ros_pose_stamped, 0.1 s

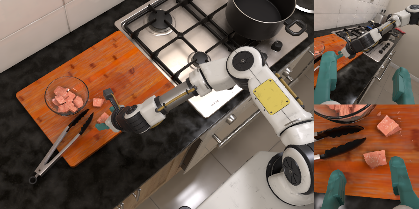R 545 2 84, 58 15 -80, 26 -97 0, 57. L 309 279 350, 46 -89 -7, -88 -46 9, 72. Camera 152 255 1138, 28 -35 -89, -65 -75 9
right_pose: {position: {x: 0.5447, y: 0.0024, z: 0.0836}, orientation: {x: -0.940, y: -0.122, z: -0.315, w: 0.041}}
right_gripper: {position: 0.0570}
left_pose: {position: {x: 0.3091, y: 0.2795, z: 0.3496}, orientation: {x: 0.640, y: -0.353, z: 0.566, w: 0.381}}
left_gripper: {position: 0.0720}

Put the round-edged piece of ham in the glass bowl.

right_pose: {position: {x: 0.5478, y: 0.0021, z: 0.0796}, orientation: {x: -0.940, y: -0.127, z: -0.315, w: 0.042}}
left_pose: {position: {x: 0.3090, y: 0.2794, z: 0.3496}, orientation: {x: 0.640, y: -0.353, z: 0.566, w: 0.381}}
